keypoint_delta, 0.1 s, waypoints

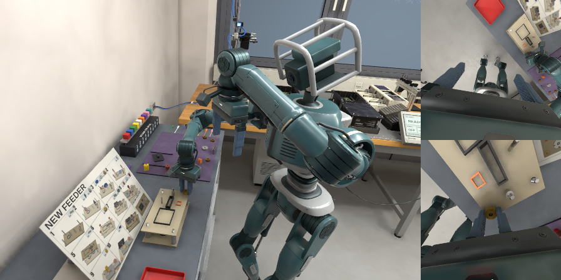R -65 739 888, 0 100 0, -89 0 46, 24. L 61 348 633, 0 100 0, -42 0 91, 110. Base. Camera 824, 3 48 88, 100 -5 0

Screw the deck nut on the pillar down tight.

R501500500489500497507499503 L500500500 B500500500
